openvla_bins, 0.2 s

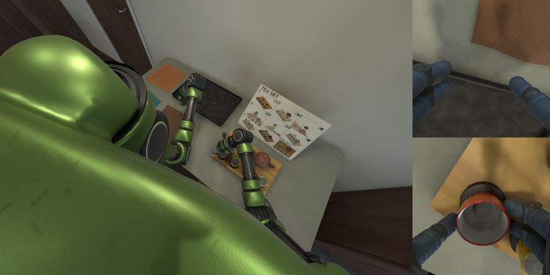R 101 97 863, 0 42 91, 100 -9 4, 44, tips 0 -30 145, 12 30 147, -12 31 147. L -112 -198 905, 0 42 91, -91 -38 18, 60, tips 0 38 145, 12 -38 146, -12 -38 147. Base. Head 37 65. Camera 892, 0 -42 -91

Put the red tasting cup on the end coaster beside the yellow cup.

128 128 128 128 128 128 103 128 125 128 128 132 128 128 132 128 128 128 128 128 128 128 120 128 128 128 128 128 128 128 128 128 128 128 128 128 128
